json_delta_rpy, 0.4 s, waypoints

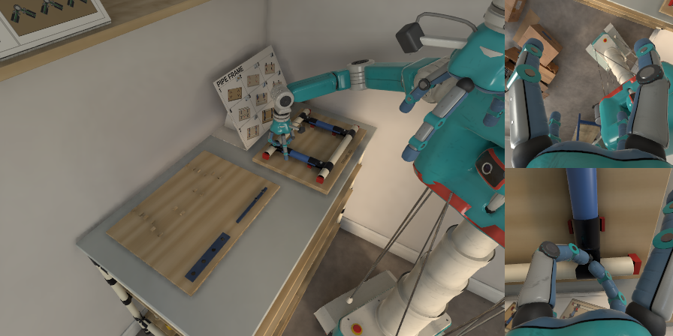R 253 -629 854, -3 6 -100, 94 -34 -5, 5, tips 0 -10 112, 96 0 108, 0 9 111, -96 0 108. L 418 -18 1390, 0 0 -100, 0 -100 0, 126, tips 0 73 123, 73 0 123, 0 -73 123, -73 0 123. Base. Camera 770 129 1616, -33 -64 -70, -89 45 0

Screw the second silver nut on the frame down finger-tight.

{"right": {"position": {"x": -1.0, "y": 0.0, "z": 6.2}, "rotation": {"roll": 0.4, "pitch": -2.3, "yaw": 36.0}, "grip": 0.05, "thumb": {"thumb_x": 0.0, "thumb_y": -0.5, "thumb_z": 0.3}, "index": {"index_x": 0.3, "index_y": 0.0, "index_z": -0.3}, "middle": {"middle_x": 0.0, "middle_y": 0.5, "middle_z": -0.3}, "ring": {"ring_x": 0.4, "ring_y": 0.0, "ring_z": 0.4}}, "left": {"position": {"x": -0.3, "y": -0.1, "z": 0.2}}, "base": {"forward": 0.0, "left": -0.1, "turn_left": 0.0}}
